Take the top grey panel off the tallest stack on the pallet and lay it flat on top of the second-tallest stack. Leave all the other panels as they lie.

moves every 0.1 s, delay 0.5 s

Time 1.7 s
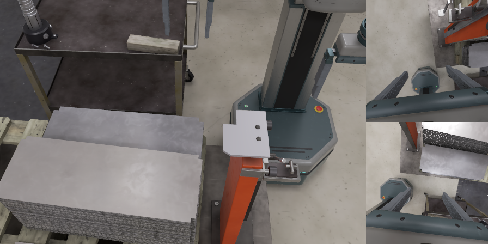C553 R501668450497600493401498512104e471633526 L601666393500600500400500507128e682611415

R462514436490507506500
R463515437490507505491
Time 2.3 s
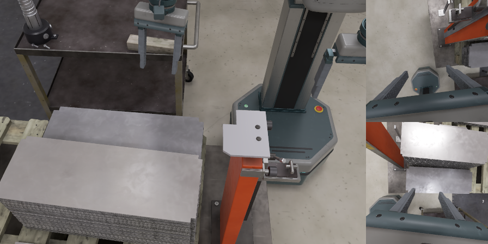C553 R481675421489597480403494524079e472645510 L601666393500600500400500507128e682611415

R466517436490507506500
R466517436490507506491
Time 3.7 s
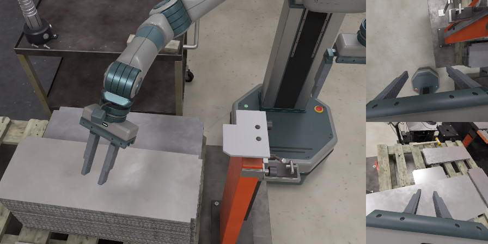C553 R443699348463580452415493553040e495659460 L601666393500600500400500507128e682610415

hold
hold
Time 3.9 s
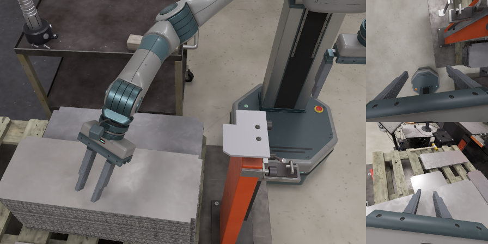C553 R440703341458575449418493557040e500658455 L601666393500600500400500507128e682610415

hold
hold
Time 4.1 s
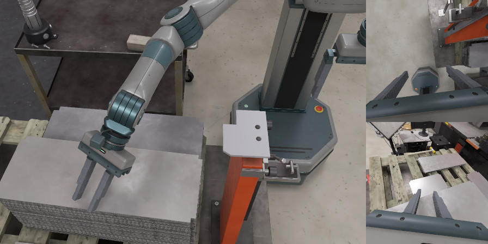C553 R439705338455572448420494560040e502659453 L601666393500600500400500507128e682610415

hold
hold
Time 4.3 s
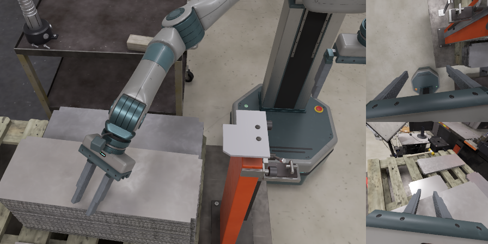C553 R438706337454571447421494561040e502659453 L601666393500600500400500507128e682610415

R503497503
R503496504
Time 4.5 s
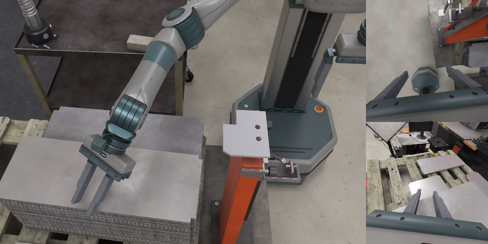C553 R439706337454571447421494561040e502659452 L601666393500600500400500507128e682610415

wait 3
R502498502
hold
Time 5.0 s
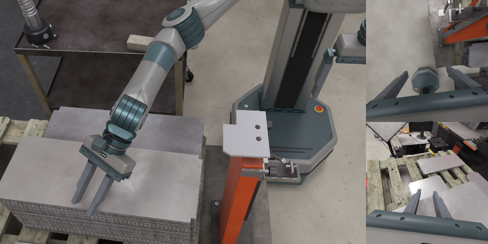C553 R439706337454571447421494561040e502659453 L601666393500600500400500507128e682611415

R502499502
R502504502
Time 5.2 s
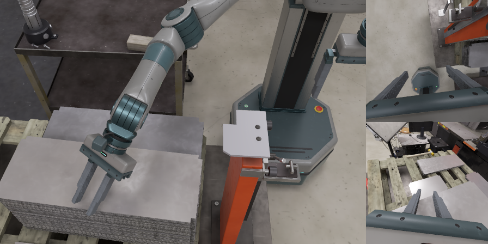C553 R439705337454571447421494561040e501659453 L601666393500600500400500507128e682611415

R501509502
R502513503
R502512504
R502508508
R502502513
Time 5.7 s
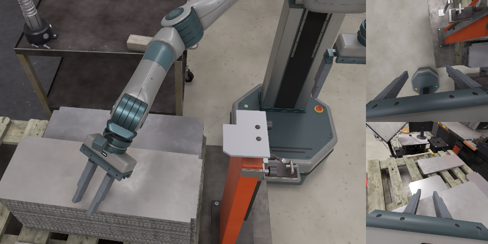C553 R439706337454571447421494561040e502659453 L601666393500600500400500507128e682611415

R504501523
R505501531
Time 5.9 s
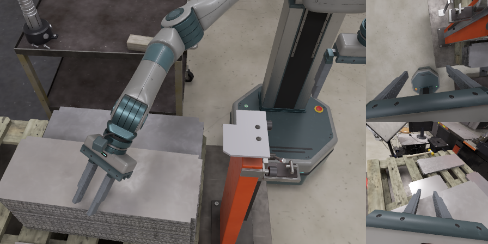C553 R439707337454571447421494561040e502660453 L601666393500600500400500507128e682611415

R505501536
R504501537
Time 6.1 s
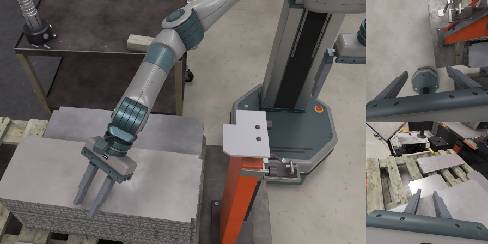C553 R439710338454571447421494561040e501661454 L601666393500600500400500507128e682611415

R504502533
R503501526 L502499501
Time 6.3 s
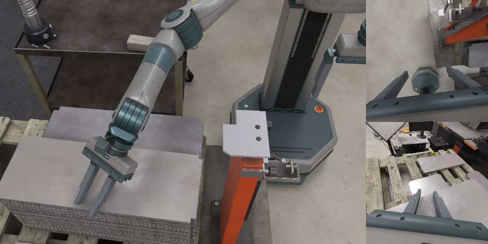C553 R439710339453570446421494561040e499662458 L601666393500600500400500507128e682611415

R503495517499500498500
R502488511496500496500
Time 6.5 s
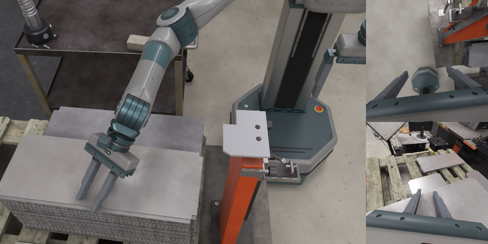C553 R440710344453570446421494561040e494664464 L601666393500600500400500507128e682611415

R502482511491497495500
R504477516486494494500
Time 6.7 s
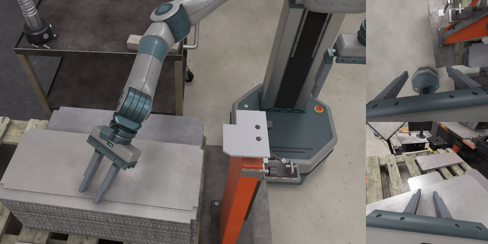C553 R441710349453570446421495561040e490665471 L601666393500600500400500507128e682611415

R506477525482491493500
R510477534480490492500
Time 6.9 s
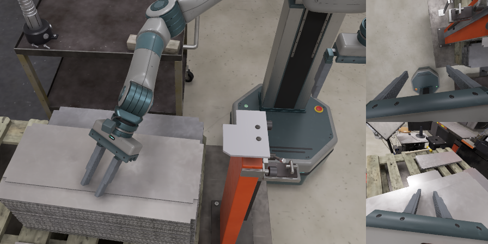C553 R441710353453570446421495561040e488665474 L601666393500600500400500507128e682611415

R513478546480490489500 L501499502
R516480556481490487500
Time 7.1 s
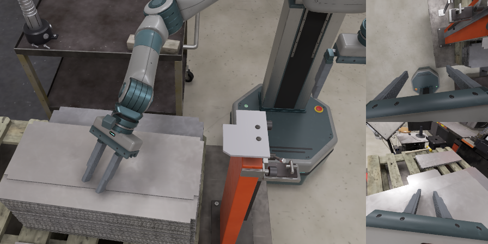C553 R441708354455570444421498561040e486664478 L601666393500600500400500507128e682611415

R519483565483491485500
R521486569486492483500
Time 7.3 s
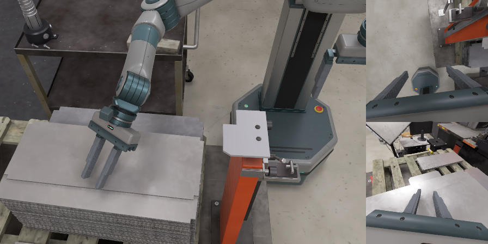C553 R441705357459566438419505559040e481663486 L601666393500600500400500507128e682611415

R521493571489494480500
R520500569492497478500
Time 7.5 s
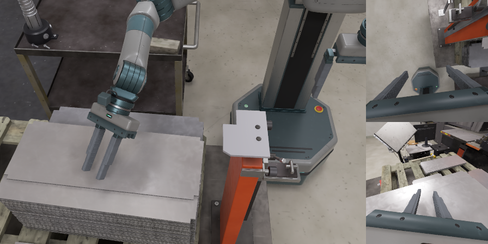C553 R442703361463562431417512555040e479662492 L601666393500600500400500507128e683611415

R517508561493500477500
R515512551494502477500
